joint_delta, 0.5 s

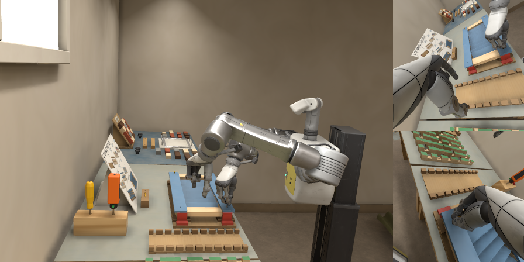R joints 102 14 -79 111 70 -67 74, 424 261 935, -12 -8 -99, 61 78 -14, 0, tips 18 47 134, 26 57 135, 7 54 134, -11 45 63. L joints 73 102 -55 92 133 -79 -45, 535 520 1073, 0 -1 -100, -53 85 0, 44, tips 12 -9 132, 16 -93 134, 7 -47 80, -11 -43 71. Torso joints 597. Base. Camera 484 1606 1475, 7 -98 -18, -99 -8 6

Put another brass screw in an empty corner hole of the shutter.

R491497491502486503505500t500504499i499498499m500500500r500500500 L500500500500500500500501t500500500i500500499m500500500r500500499 B500500500
